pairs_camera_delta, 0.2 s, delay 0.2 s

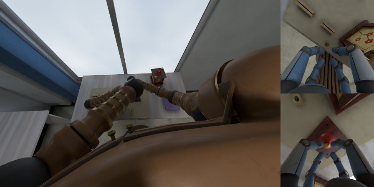R -82 -1 1127, 0 44 90, -11 -89 43, 40, tips 0 -30 179, 30 0 179, 0 30 178, -29 0 179. L -379 205 965, 0 44 90, 6 -90 43, 43, tips 0 34 178, 27 0 178, 0 -28 178, -28 0 178. Camera 1846, 0 -44 -90

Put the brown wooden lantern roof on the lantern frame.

R: position x=+0 y=+3 z=+6 rotation rx=+0.1 ry=-0.1 rz=-0.1 grip=+1 thumb thumb_x=+0 thumb_y=+0 thumb_z=+0 index index_x=+0 index_y=+0 index_z=+0 middle middle_x=+0 middle_y=+0 middle_z=+0 ring ring_x=+0 ring_y=+0 ring_z=+0 | L: position x=+0 y=+10 z=+19 rotation rx=+0.1 ry=+0.0 rz=+0.0 grip=-13 thumb thumb_x=+0 thumb_y=-5 thumb_z=+1 index index_x=+2 index_y=+0 index_z=+1 middle middle_x=+0 middle_y=-1 middle_z=+1 ring ring_x=-1 ring_y=+0 ring_z=+1
